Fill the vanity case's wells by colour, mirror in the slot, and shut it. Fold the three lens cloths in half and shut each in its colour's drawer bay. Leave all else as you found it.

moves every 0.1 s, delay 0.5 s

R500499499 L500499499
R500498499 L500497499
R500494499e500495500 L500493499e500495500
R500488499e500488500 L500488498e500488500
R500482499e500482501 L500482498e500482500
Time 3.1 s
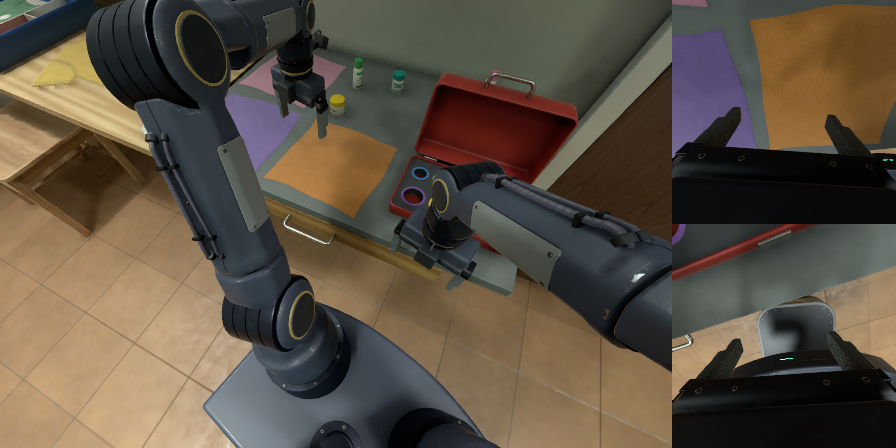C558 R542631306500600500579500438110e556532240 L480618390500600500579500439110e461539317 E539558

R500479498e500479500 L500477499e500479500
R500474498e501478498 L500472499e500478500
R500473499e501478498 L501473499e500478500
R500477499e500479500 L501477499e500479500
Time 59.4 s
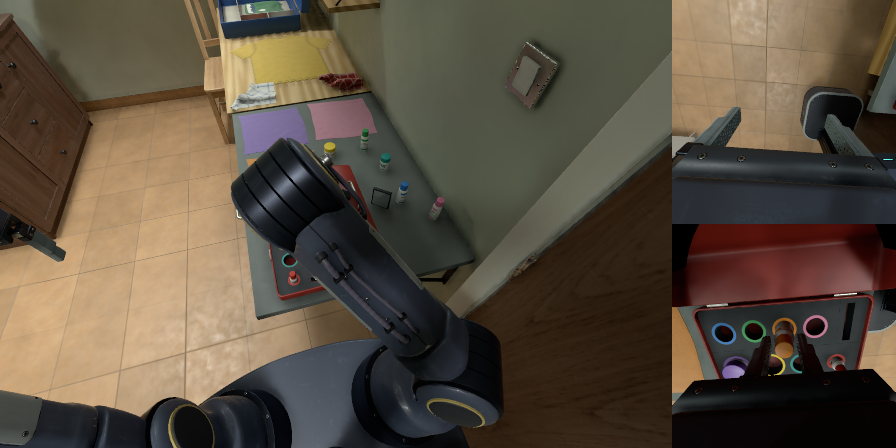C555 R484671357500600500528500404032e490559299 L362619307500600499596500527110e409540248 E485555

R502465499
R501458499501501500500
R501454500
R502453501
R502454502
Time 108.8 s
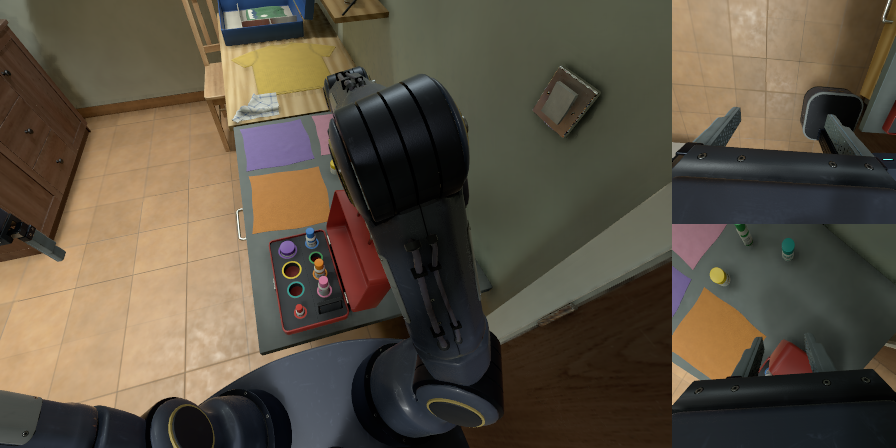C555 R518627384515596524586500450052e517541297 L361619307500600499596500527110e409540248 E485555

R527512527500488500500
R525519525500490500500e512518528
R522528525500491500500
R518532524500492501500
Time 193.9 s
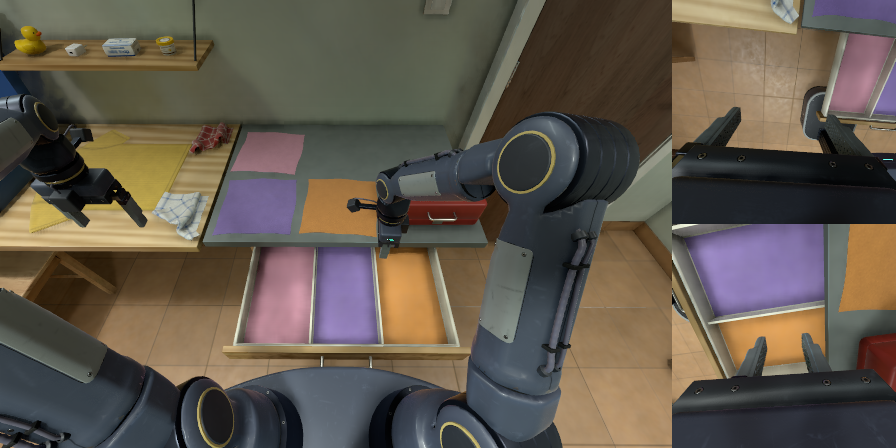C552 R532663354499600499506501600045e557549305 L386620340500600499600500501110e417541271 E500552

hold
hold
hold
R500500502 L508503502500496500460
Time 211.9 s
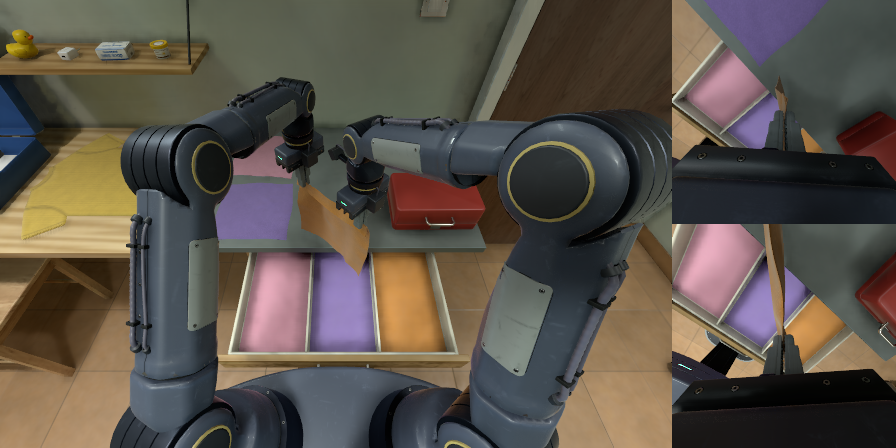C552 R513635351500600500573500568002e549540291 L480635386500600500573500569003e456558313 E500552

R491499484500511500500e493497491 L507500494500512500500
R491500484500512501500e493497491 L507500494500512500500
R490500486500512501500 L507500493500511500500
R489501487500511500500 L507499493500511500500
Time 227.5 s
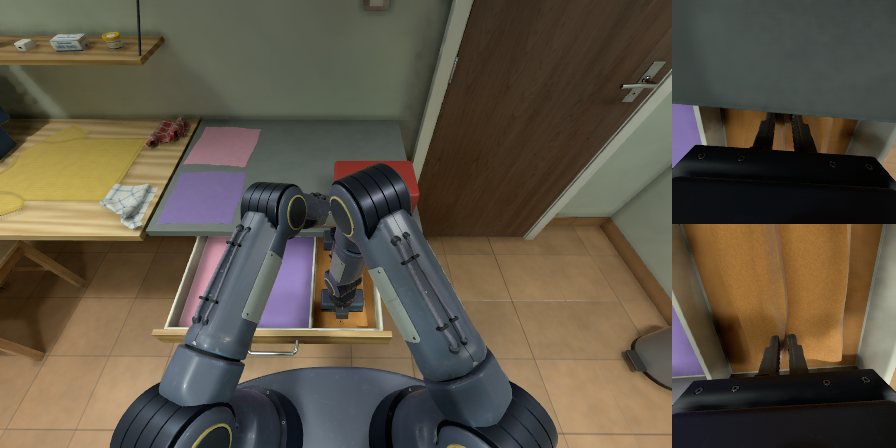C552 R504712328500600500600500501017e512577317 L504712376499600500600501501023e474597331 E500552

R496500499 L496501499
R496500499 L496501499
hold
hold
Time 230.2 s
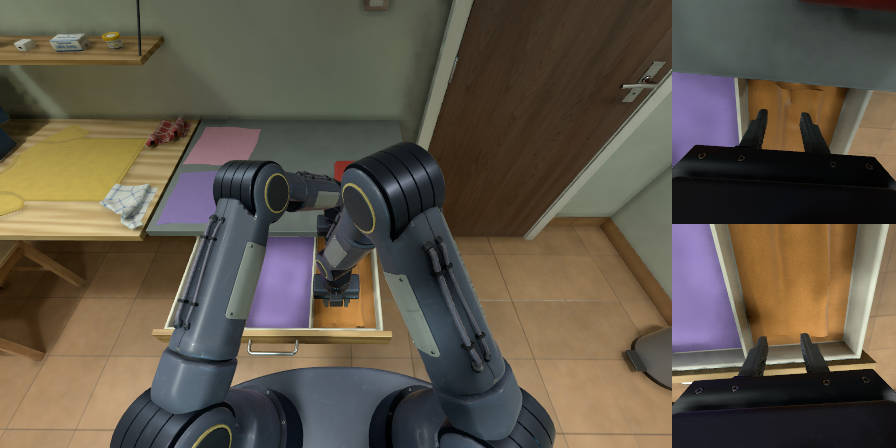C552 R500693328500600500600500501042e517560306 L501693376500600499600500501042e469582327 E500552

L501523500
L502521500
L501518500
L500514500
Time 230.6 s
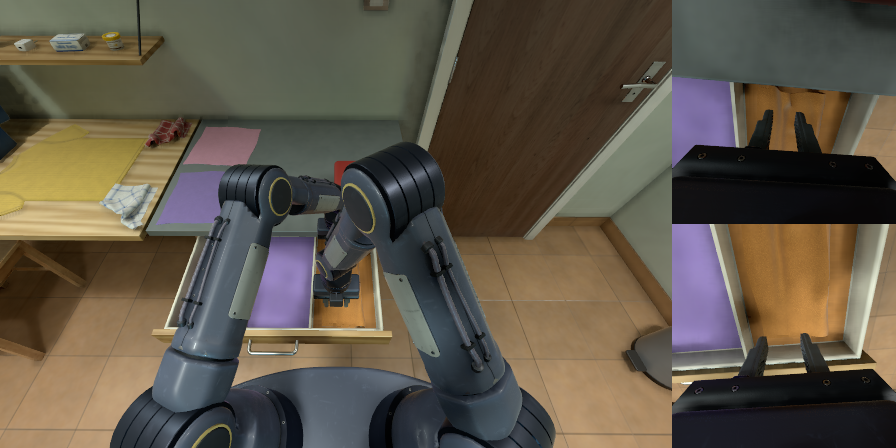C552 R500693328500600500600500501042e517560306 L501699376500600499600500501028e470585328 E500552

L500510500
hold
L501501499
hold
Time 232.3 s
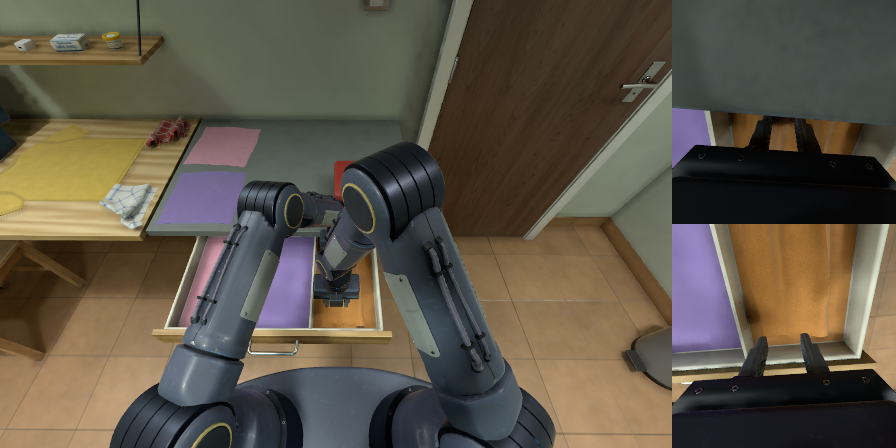C552 R500693328500600500600500501042e517560306 L502712377499600500600501501028e473596331 E500552

hold
L500501499500500500504
L499501499
L498500499500500500508
L497500499
L498500499500500500504
L497501499
L497500499500500500504
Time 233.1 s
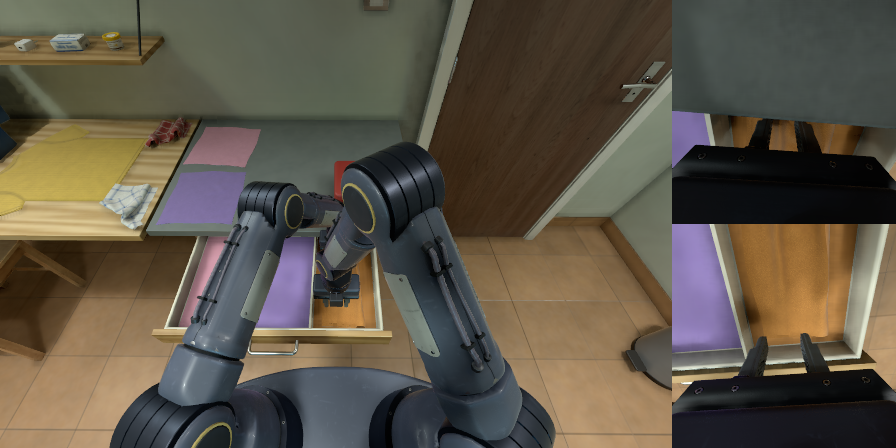C552 R500693328500600500600500501042e517560306 L502713377499600500600501501028e473597331 E500552

L497500499
L497501499500500500504
L497500499
L497500499
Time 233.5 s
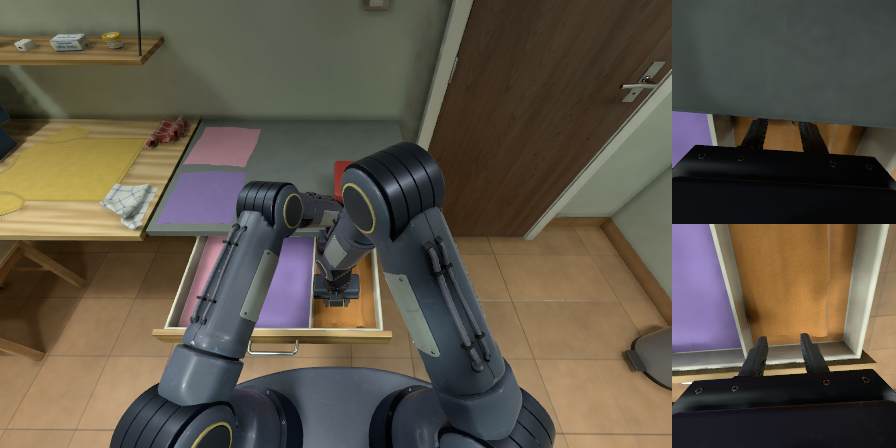C552 R500693328500600500600500501042e517560306 L501713377499600500600501501039e472597331 E500552

hold
hold
hold
hold
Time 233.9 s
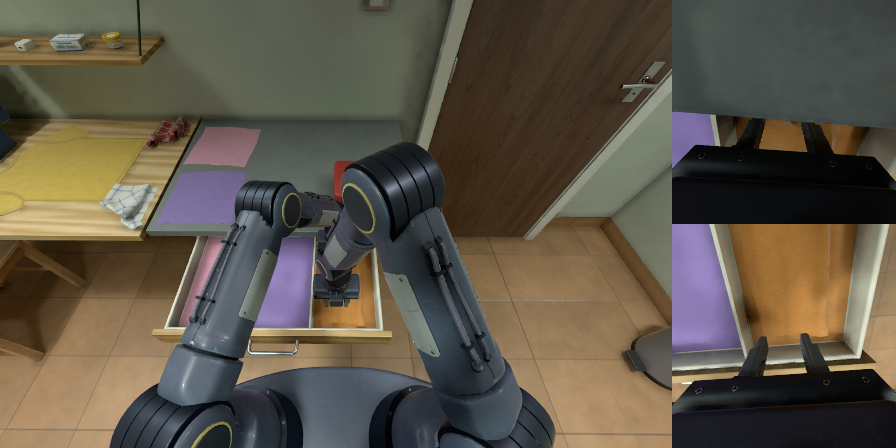C552 R500693328500600500600500501042e517560306 L500713377500600500600500501047e472596331 E500552

hold
R500496499 L500493499
R500493499 L500484499
R500488499 L500473500
R500486499 L500467500
R500484499 L501464500
R500484499 L501463499
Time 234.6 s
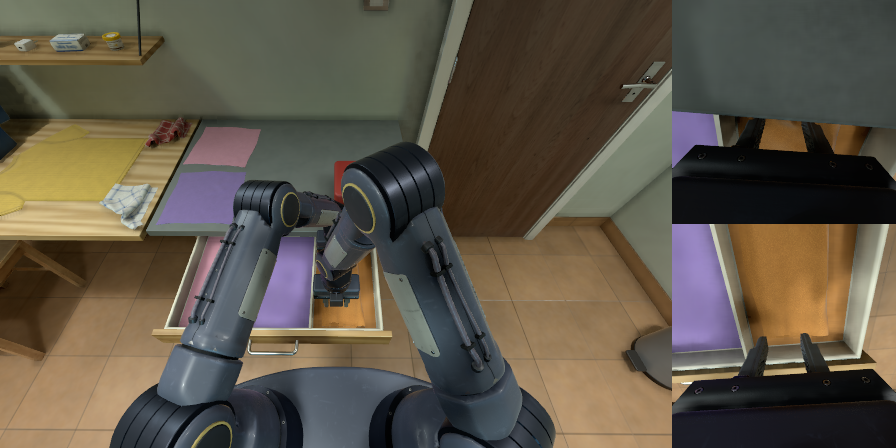C552 R500693328500600500600500501042e517560306 L500713377500600500600500501047e471596332 E500552

R499484498 L501463498
R500485498 L500463498
R500486499 L500466499
R500487499 L500471498499499500500
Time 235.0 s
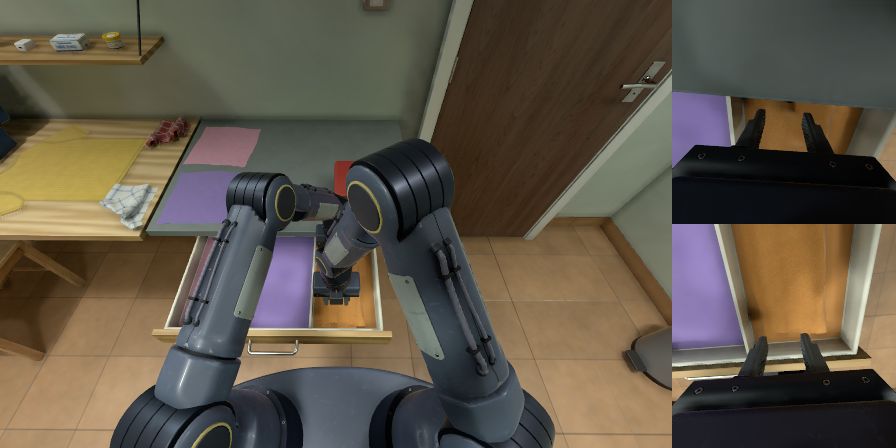C552 R501688328500600500600500501042e519556303 L499702377500600500600500501047e470586329 E500552

R500490500 L500478498
R500493500 L500484498
L500491498
hold
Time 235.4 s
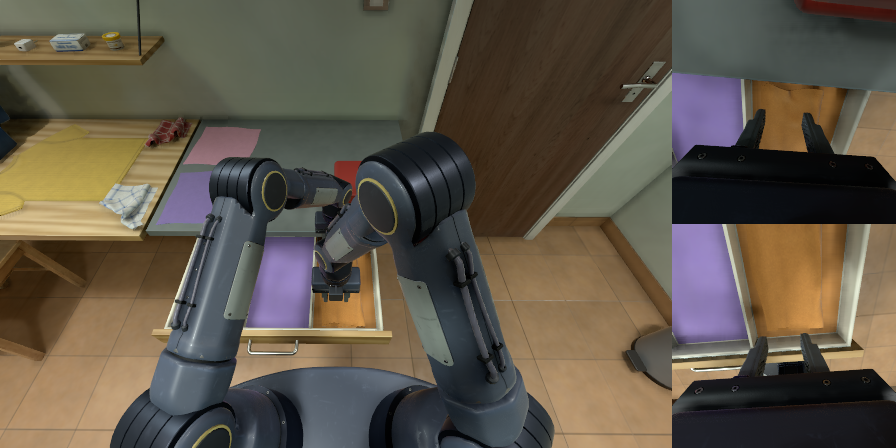C552 R500682328500600500600500501042e521553301 L500689377500600500600500501047e468579326 E500552

hold
hold
hold
R502493500500498500500 L499493501500499500500
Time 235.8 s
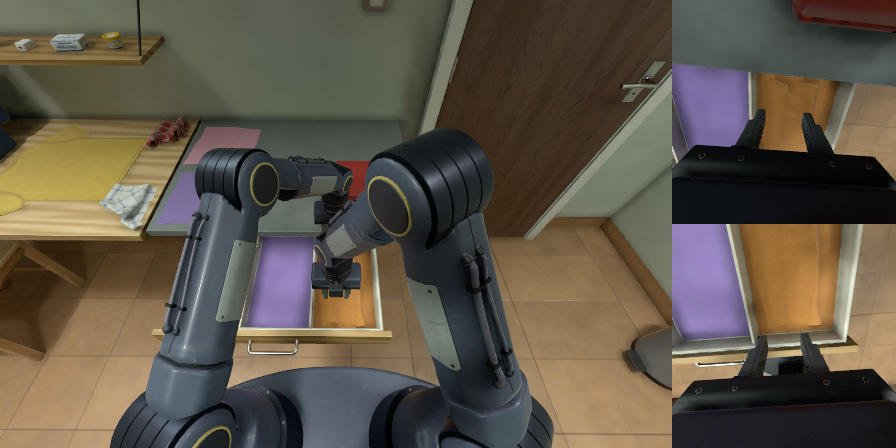C552 R500678328500600500600500501042e523550298 L500678377500600499600500502047e466572323 E500552

R505486501500495500500 L497486503500496500500
R507479503500493500500 L494478505500493500500
R507475505500492500503 L493475505500492500503
R507469508500490500500 L492470506501491500500
R507467508500489499500 L492468507501490500500
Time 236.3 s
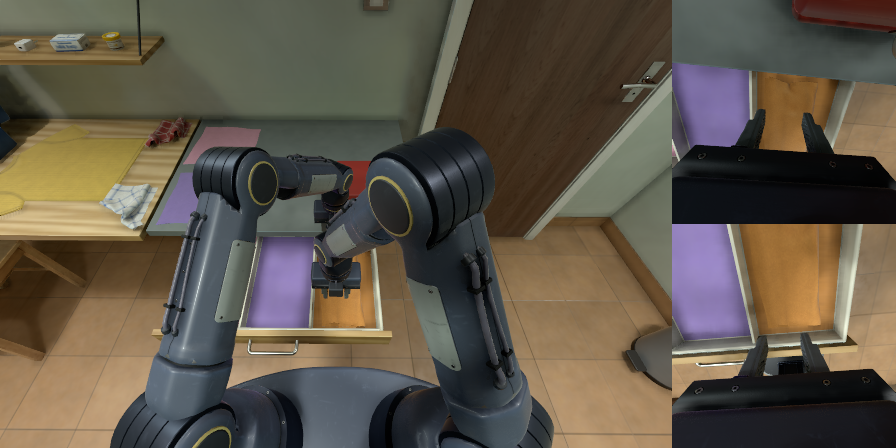C552 R500678328500600500600500501042e523550298 L500678377500600499600500502047e467572323 E500552

R509470509500488499500 L491470507500488500500
R511475511500487500500 L489475507500487500495
R513481513500485500500 L488481507500485500500
R513487514500485500500 L488486505500484500500
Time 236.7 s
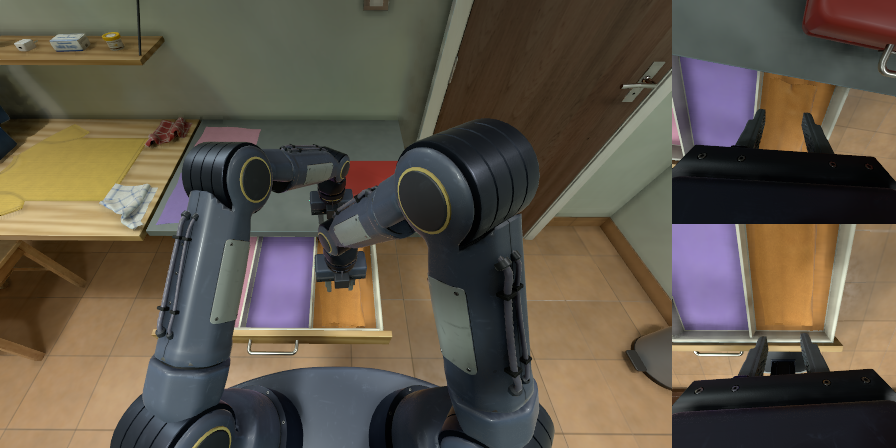C552 R503669330500600500599500511042e529546296 L497669379500600499599500511047e465569321 E500552

R514493516500483500500 L486492505500483500505
R515498518500482500500 L486496504500483500500
R515499520500481500500 L485498504500482500500
R513499520500482500500 L487498504500482500500
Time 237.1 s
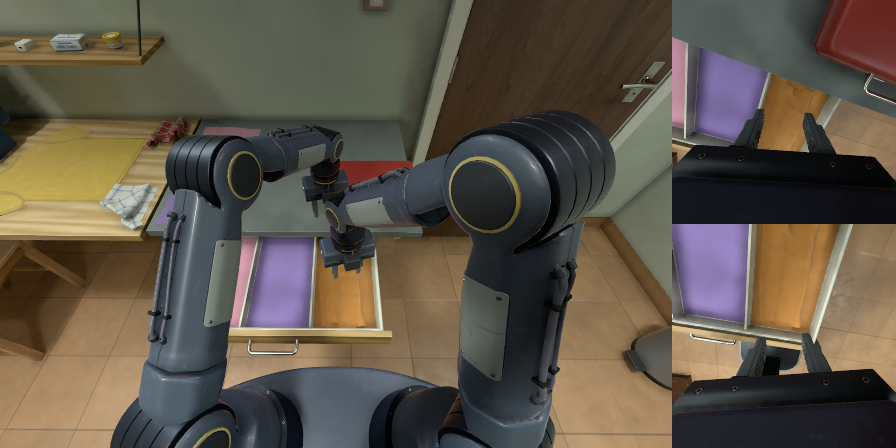C552 R507657335500600500596500529045e538542292 L493658382500600500596500528050e463565318 E500552

R512500521500482500500 L487499503500481500500
R511501523500482500500 L489499502500482500500
R511500523500482500500 L489499501500482500500
R511499524501482500500 L490499501500482500500
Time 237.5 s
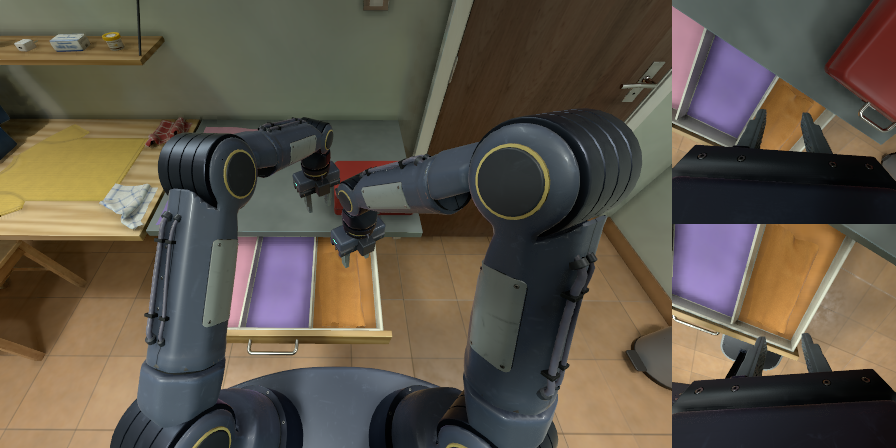C552 R514655343500600500584500554045e546543296 L487655385500600500585500553045e461563318 E500552

R510499524501482500500 L490500500500482500500
R509498525500482500500 L491500499500482500500
R509498525500482500500 L492500497500482500500
R508498525500482500500 L493499497500482501500
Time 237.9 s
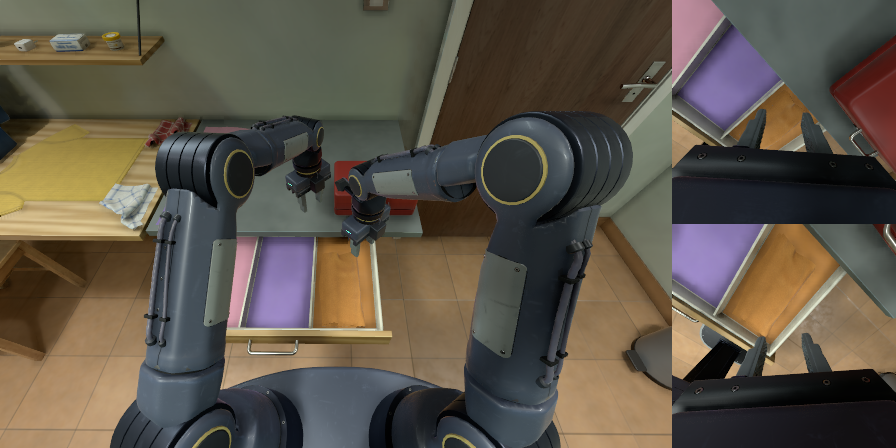C552 R518655351500600499569501572045e549545300 L482655386500600500570500571045e461563318 E500552

R507499526501482500500 L494499497500482500500
R505500527501482500500 L495499497500481500500
R504501527500482500500 L496500496500481500500
R503500526500482500500 L498499496500482500500
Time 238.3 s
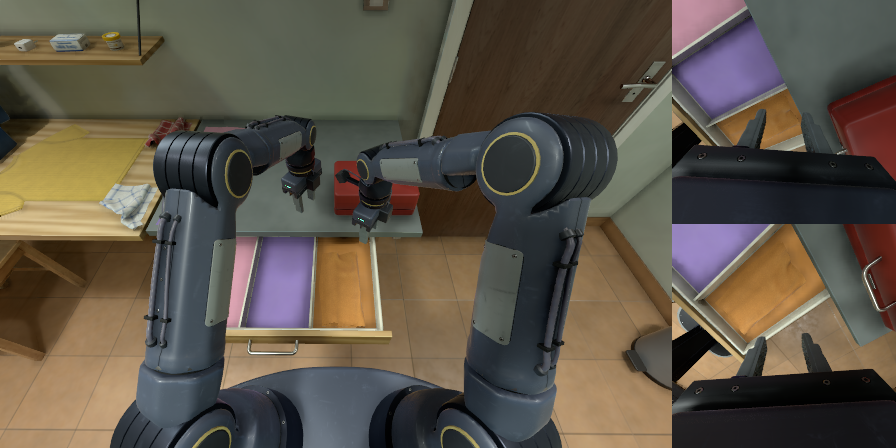C552 R522655362500600499549501587045e552549306 L479655386501600500549500587045e461563317 E500552

R502500523501484500500 L498499497500485500500
R500499518501487500500 L498499497501487500500
R500499513500491500500 L499500497501491500500
R500499509500494500500 L499499498500494500500
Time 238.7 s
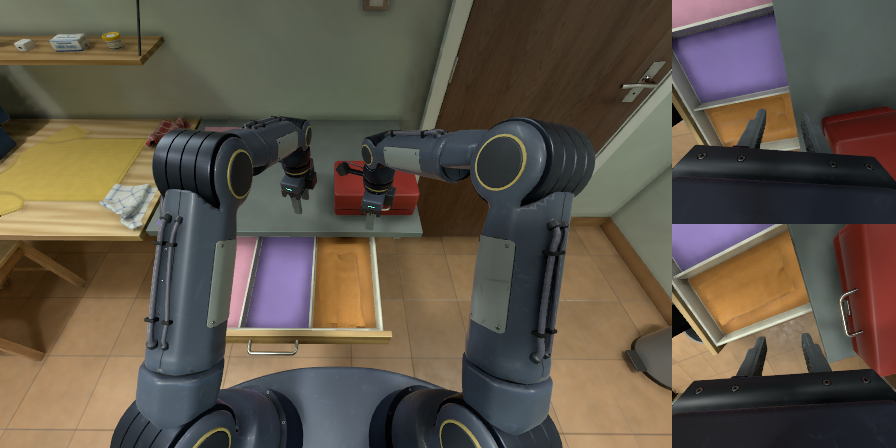C552 R525655374500600499521501598045e555557314 L476655385500600499521500598045e462561316 E500552

L500499499
R500499501501499500500
hold
hold
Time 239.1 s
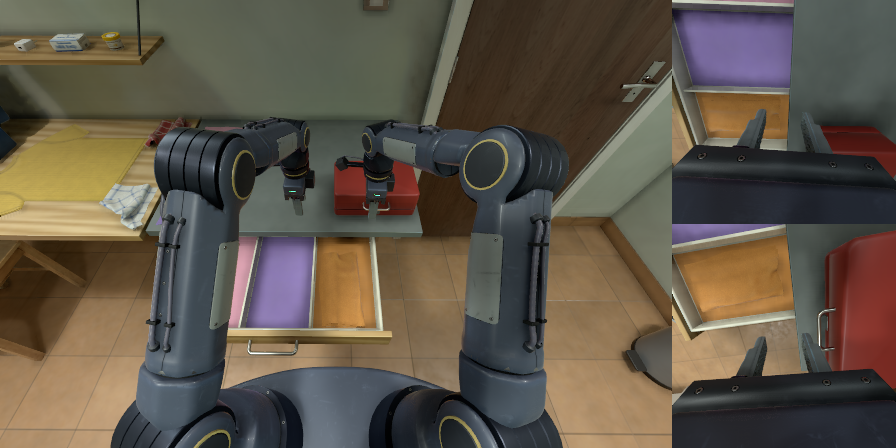C552 R525655382500600499503501600045e555561318 L476655384500600500504500600045e463561315 E500552

hold
B501504500
B502512500
L498500499500499500500 B503522500
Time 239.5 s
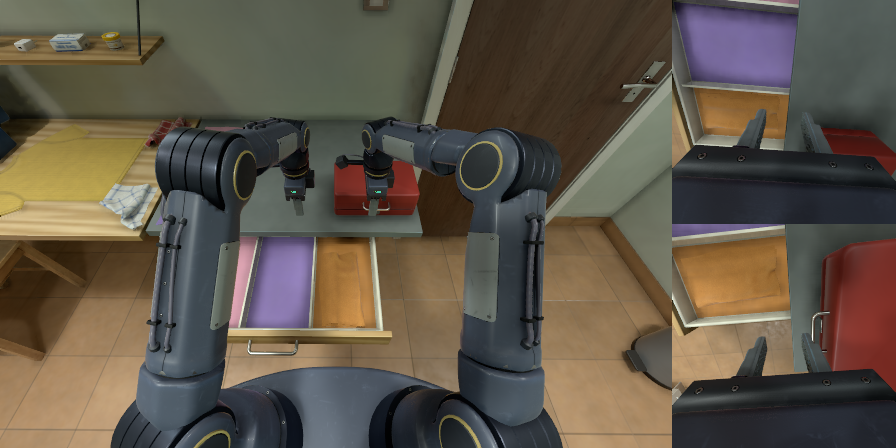C552 R526655384500600500499500600045e555563319 L476655384500600500500500600045e463560315 E500552

L497500499 B504531500
B505539500
B507546500
B508554499
B508560499
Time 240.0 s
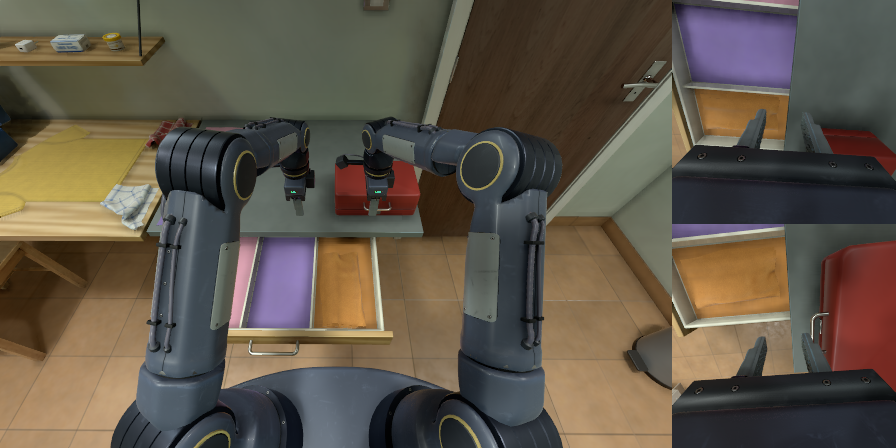C552 R525655384500600500499500600045e552563320 L475655384500600500500500600045e461560315 E500552

B509565500
B510569500
B510572500
B510575500
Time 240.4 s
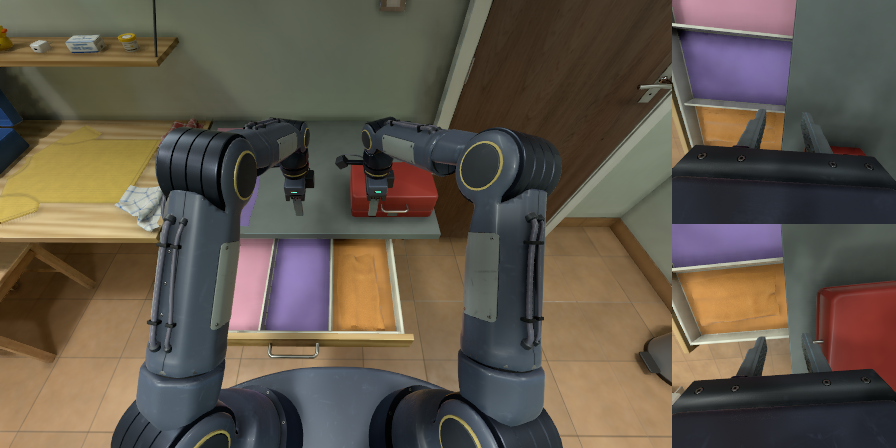C552 R525655384500600500499500600045e551563320 L475655384500600500499500600045e460560315 E500552

B510575500
B510572500
B510572500
B510569500
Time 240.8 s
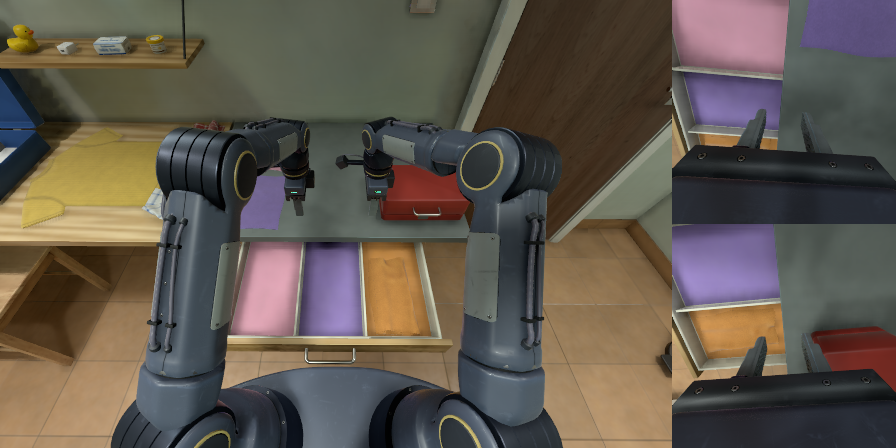C552 R525655384500600500499500600045e551563320 L475655384500600500499500600045e459560315 E500552

B510566500
B509559500
B507552499
B506544500
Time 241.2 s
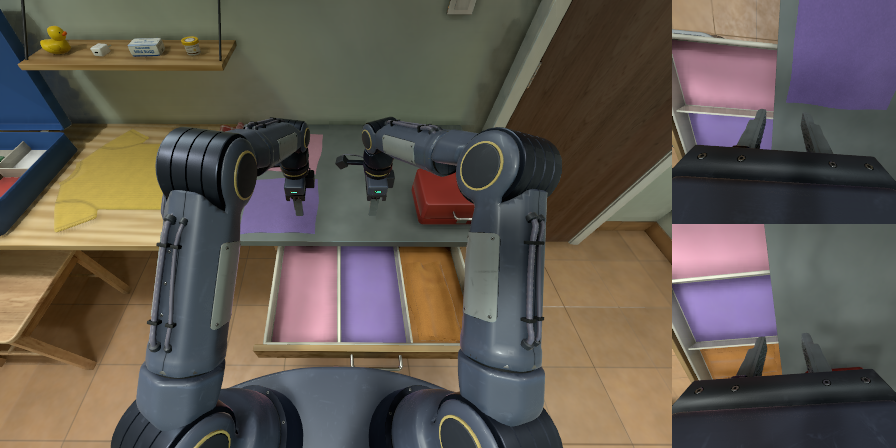C552 R526655384500600500499500600045e551563320 L476655384500600500499500600045e460560315 E500552

B505538500
B504530500
B503520500
B502511500
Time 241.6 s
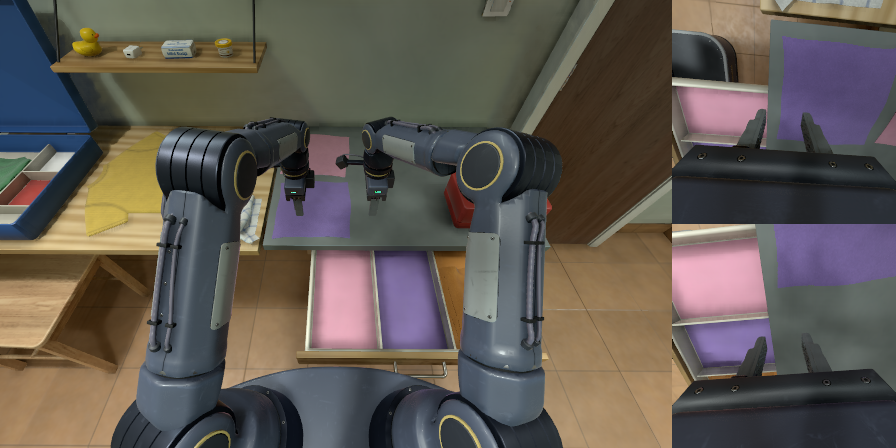C552 R526655384500600500499500600045e553563319 L476655384501600500499500600045e462560315 E500552

hold
hold
hold
hold
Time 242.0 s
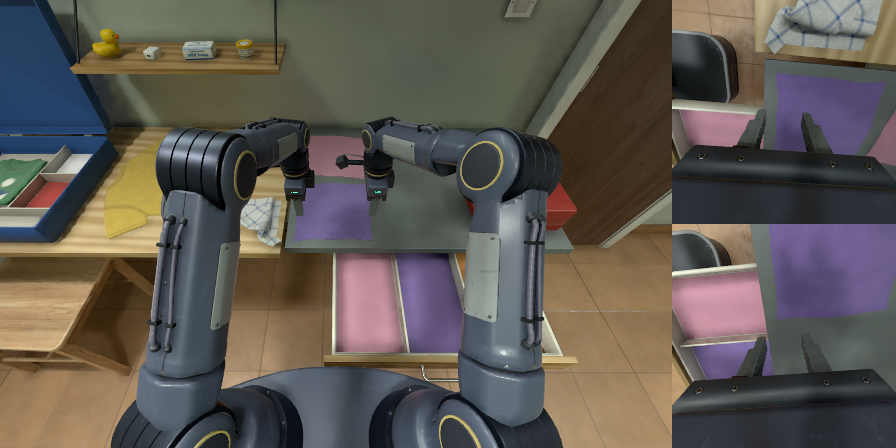C552 R526655384500600500499500600045e555563319 L476655384501600500499500600045e463560315 E500552

hold
R501506500500500500495 L500506500500500500495
R502513501 L501513502
R503521503 L501521503
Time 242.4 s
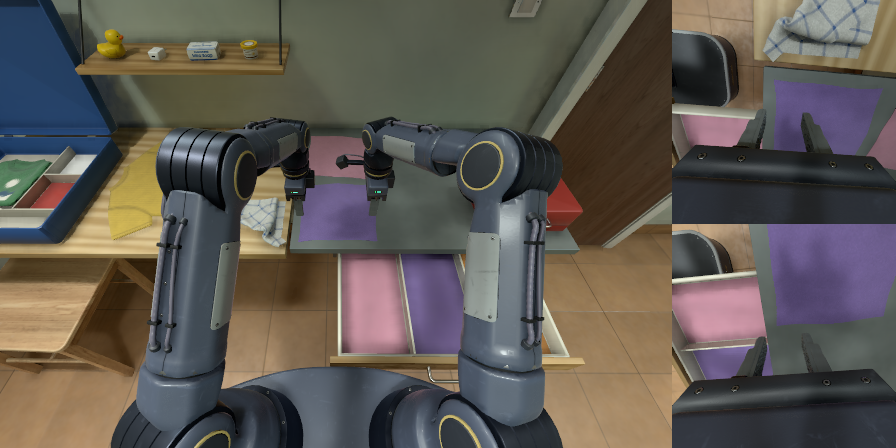C552 R526655384500600500499500600045e555563319 L476655384500600500499500600045e463560315 E500552

R502525504 L501525503500500500505
R501529504 L502528503500500500514
R500529504 L502528504
R500529504501499500500 L501528504501499500500
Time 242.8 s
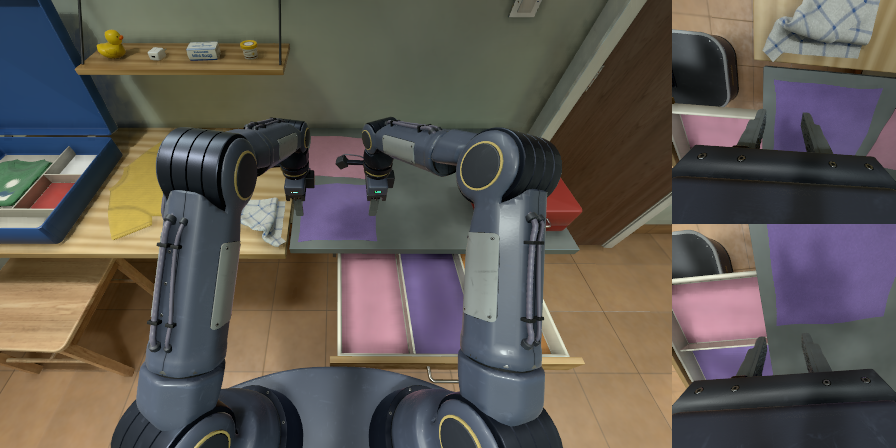C552 R526656384500600500499500600045e555564320 L476656384500600500499500600045e463561315 E500552

R500528504 L501529504
R500527503 L501528502500500500489
R499528502 L501528501
R499526500 L501525500
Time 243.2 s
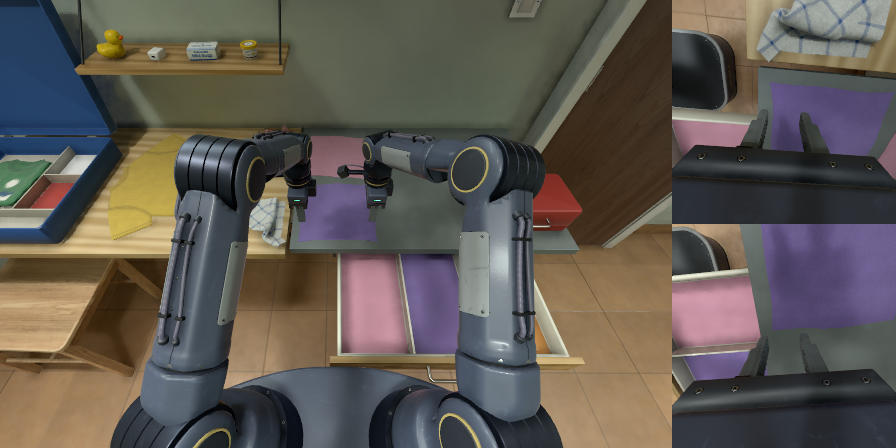C552 R526667386500600500499500600040e554571325 L476668386500600499499501600040e465568320 E500552

R500523499 L501522499
R501517498 L500516499
R500512498 L500511499
R500505499 L500505499
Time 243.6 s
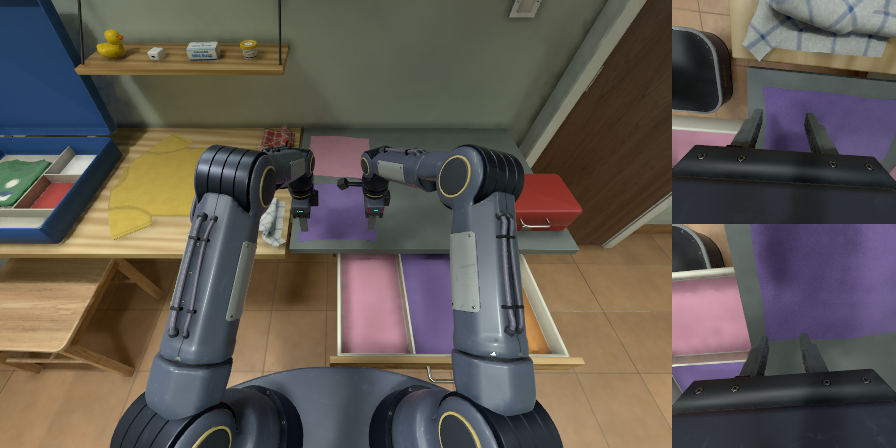C552 R526678388500600500499500600040e553576328 L477678388500600499499501600055e466574324 E500552

hold
hold
L500499499
R500500499
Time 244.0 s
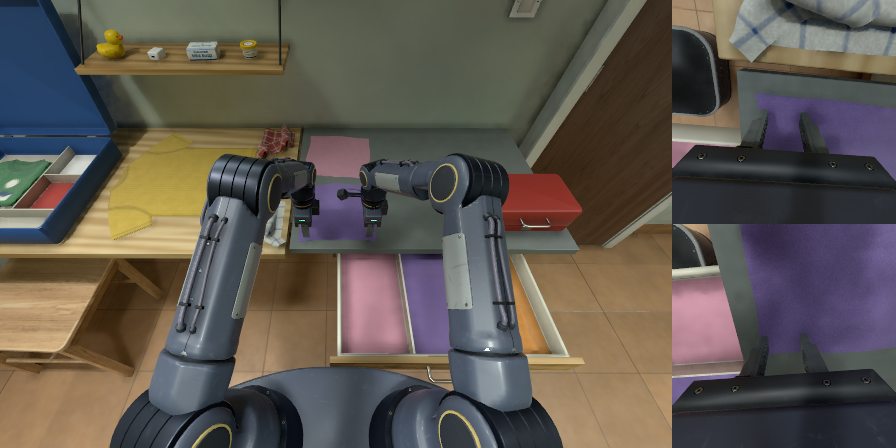C552 R526688388500600500499500600040e552582330 L477688388500600499499501600040e467580327 E500552

R500501499 L500501499
R500502499 L500502499
R500502499 L500503499
R500503499 L500502499
L500503499
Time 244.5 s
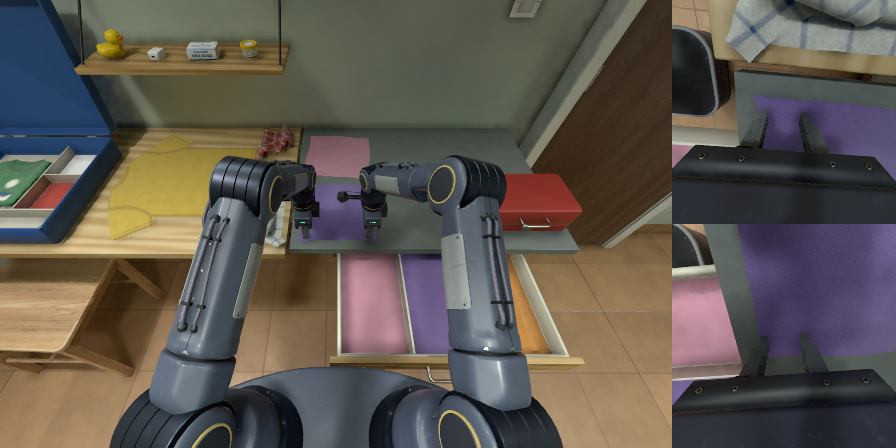C552 R526689388500600500499500600040e552583331 L477689388500600499499501600040e467581327 E500552

hold
hold
R500502499
L500502499
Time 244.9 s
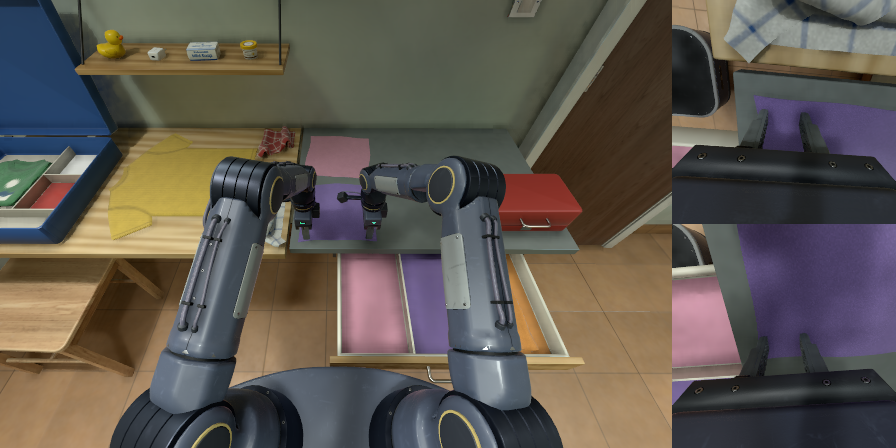C552 R526690388500600500499500600040e552584331 L477690388500600500499500600040e467582328 E500552

R500502499500500500490 L500502499500500500490
R500502499500500500490 L500502499500500500490
R500502499500500500490 L500502499500500499490
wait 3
R500502499500500500490 L500502499500500500490
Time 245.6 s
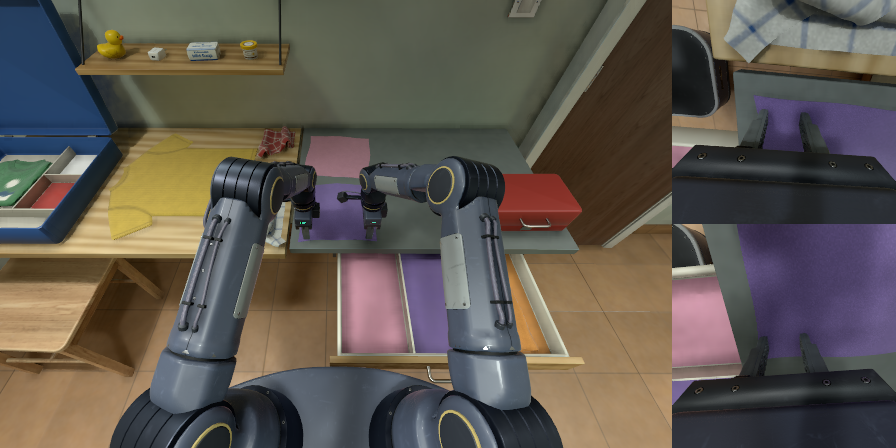C552 R526690388500600500499500600035e552584332 L477690388500600499499501600040e467582328 E500552

R500502499500500500490 L500502499500500500490
R500502499500500500492 L500502499500500500492
hold
hold
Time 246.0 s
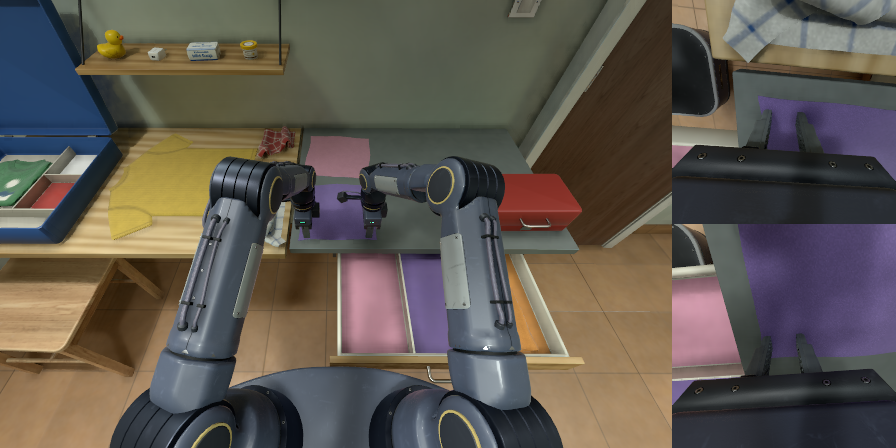C552 R526690388500600500499500600031e552584332 L477690388501600500499500600031e467582328 E500552

hold
R500501499
hold
R500502498500500500492 L500502498500500500492
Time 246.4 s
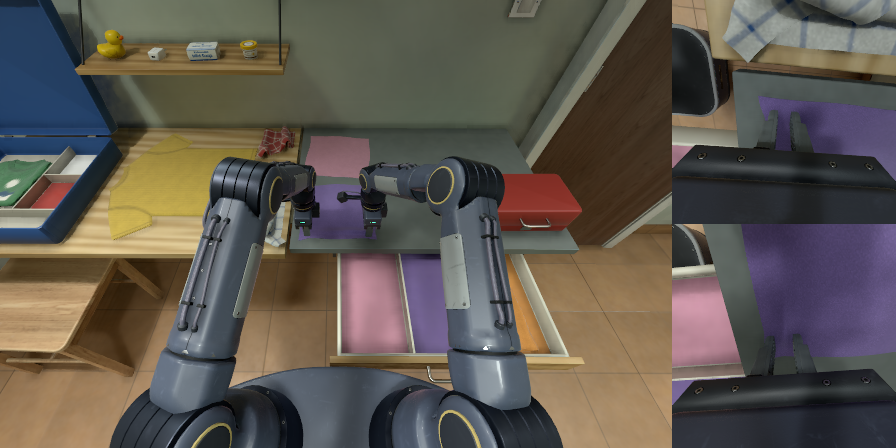C552 R526690388500600500499500600022e552584332 L477690388501600499499501600015e467582328 E500552

R500502498500500500492 L500502498500500500492
R500502498500500500504 L500502498500500500492
hold
R500503498
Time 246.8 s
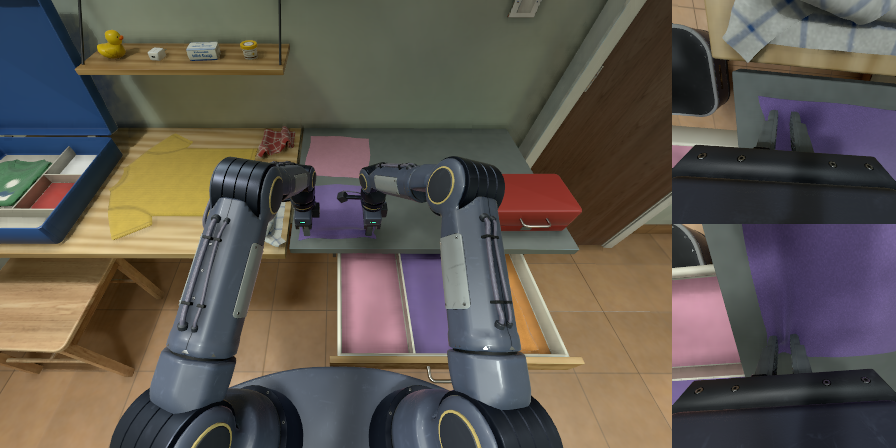C552 R526690388500600500499500600015e552584331 L477690388501600499499501600015e467582328 E500552

L499502499500500500504
R500502498
hold
hold
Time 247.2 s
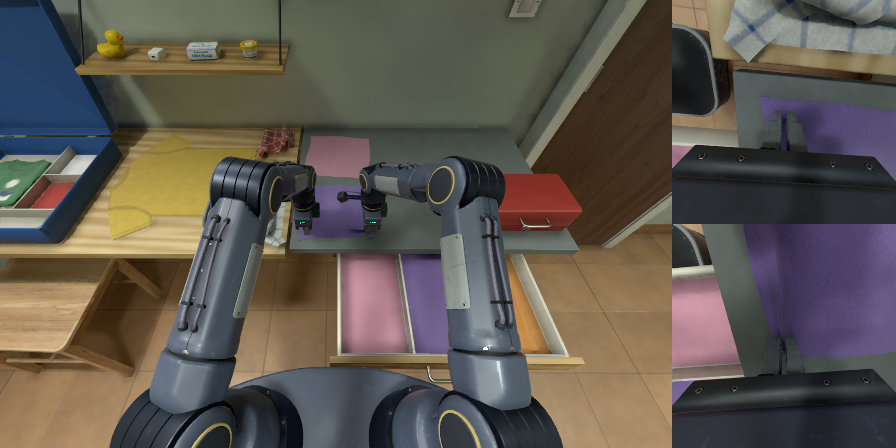C552 R526690388500600500499500600006e552584331 L477690388501600499499501600006e467582328 E500552

hold
hold
hold
hold
R500503498
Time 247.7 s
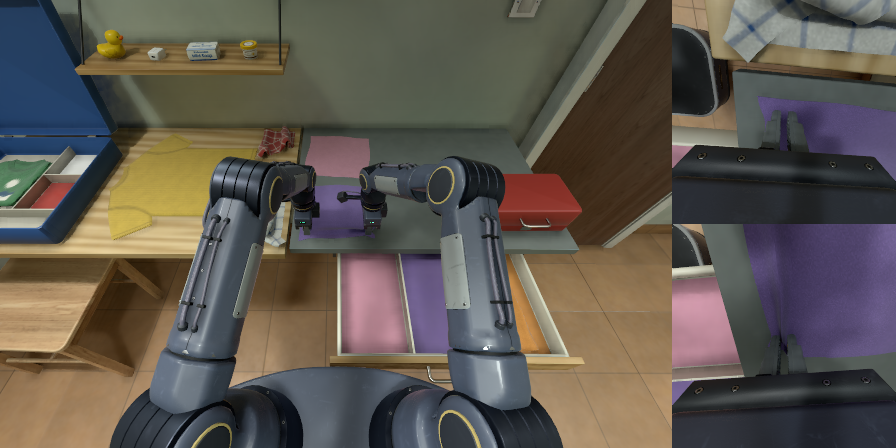C552 R526690388500600500499500600008e552584331 L477690388501600500499500600008e467582328 E500552

hold
R500502498 L500503498
hold
hold
L499502498
hold
R500503498
hold
R500502498
hold
L500503498
hold
hold
L499502498
R500503498 L499502498500500500500
hold
R500502498
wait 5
R500503498 L500503498
hold
R500502498
L499502498
hold
hold
R500503498
hold
R500502498
hold
L500503498
hold
hold
R500503498 L499502498
R500503498500500500495 L499502498500500500495
R500502498
hold
hold
hold
hold
R500503499500500500490
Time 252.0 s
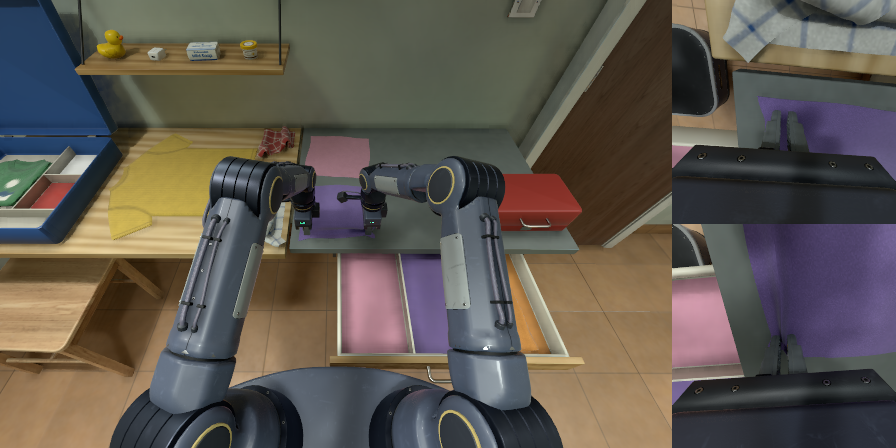C552 R526690388500600501499499600007e552584331 L477690388501600500498500600008e467581328 E500552

hold
R500502498
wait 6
R500503499
hold
R500502499
hold
hold
hold
hold
hold
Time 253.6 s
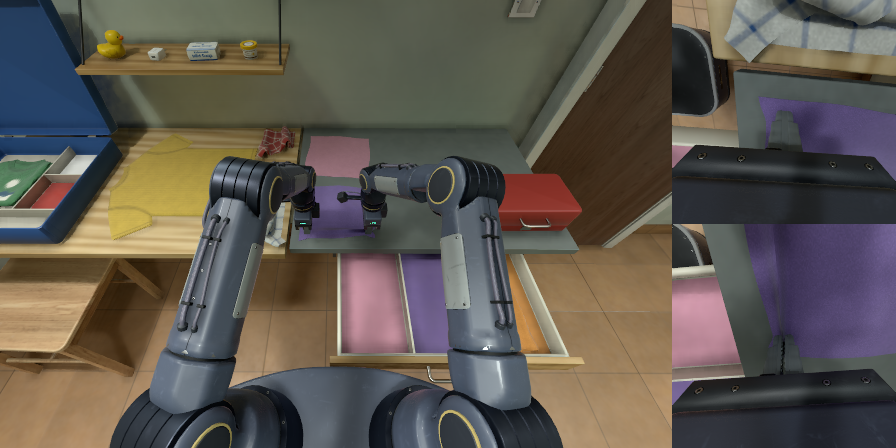C552 R526690388500600500499500600002e552584331 L477690388501600500498500600000e467582328 E500552

hold
hold
hold
hold
hold
hold
hold
hold
hold
hold
hold
hold
R500503499
hold
R500502499
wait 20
L500498499
L500497500500500500540
L499497503500500500540
L499499505500500500540
L499499507500500500540
L499499507500500500540
L499499504500500500530
hold
L500502499
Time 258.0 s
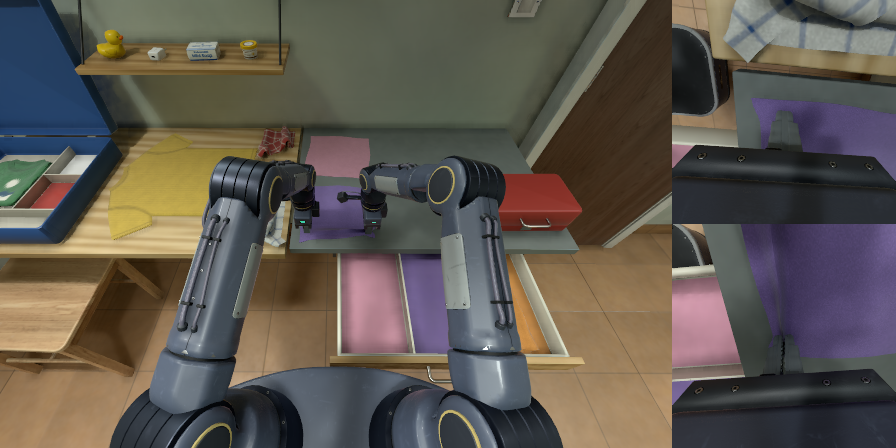C552 R526690388500600500499500600002e552584331 L477689389501600500498500600002e467582328 E500552

L500504499
hold
hold
hold
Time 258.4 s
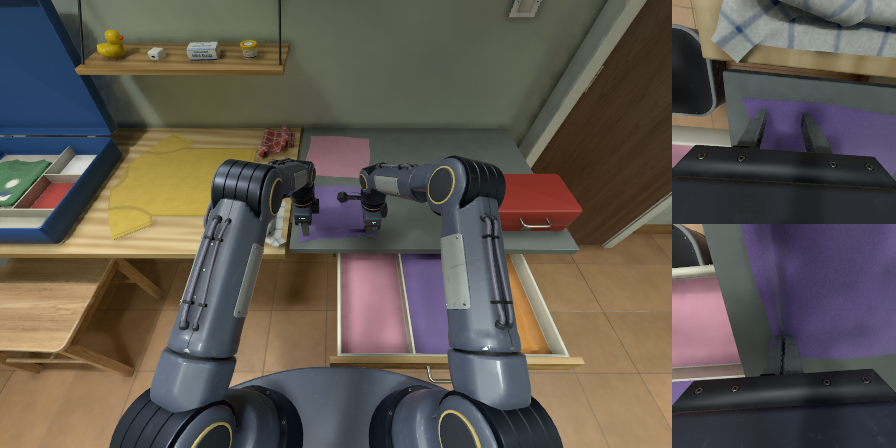C552 R526690388500600500499500600002e552584331 L477689391501600499498501600046e467584328 E500552

L500502499
L500503499
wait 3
L500504499
hold
L500503499
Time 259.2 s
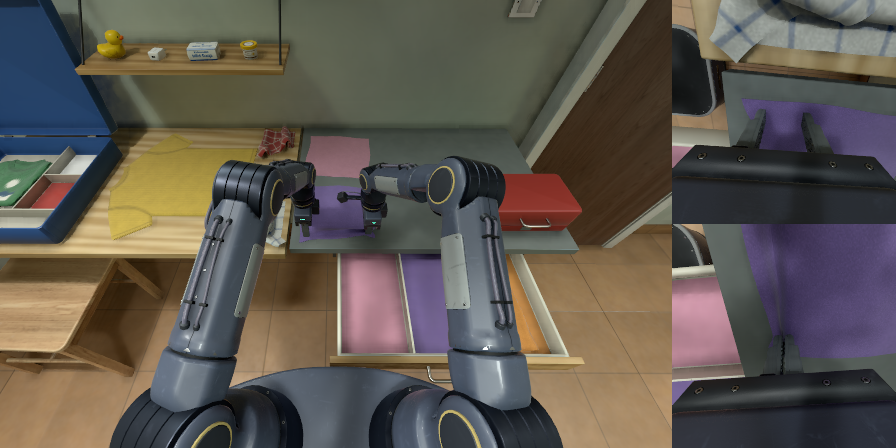C552 R526690388500600500499500600002e552584331 L477690391501600500498500600046e467584329 E500552

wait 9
L500504499500500500495
L500503499
hold
hold
hold
hold
L500504499500500500494
hold
hold
L499503498
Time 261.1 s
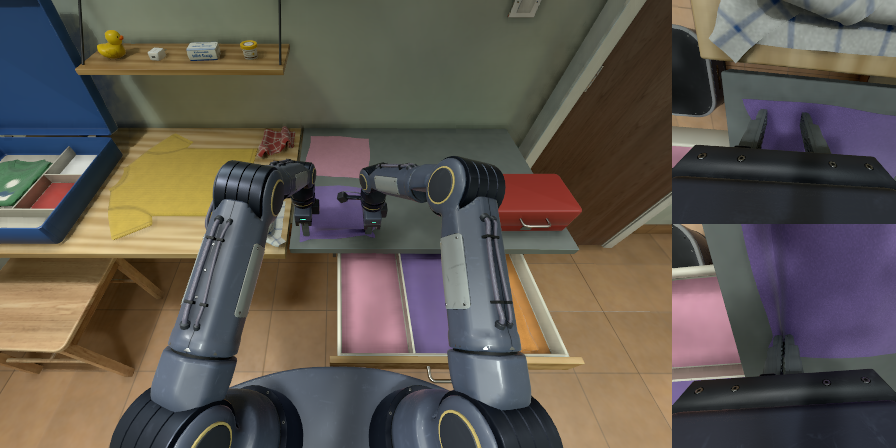C552 R526690388500600500499500600002e552584331 L477690391500600500498500600043e467585329 E500552

L499503498500500500495
hold
hold
hold
L500504499500500500494
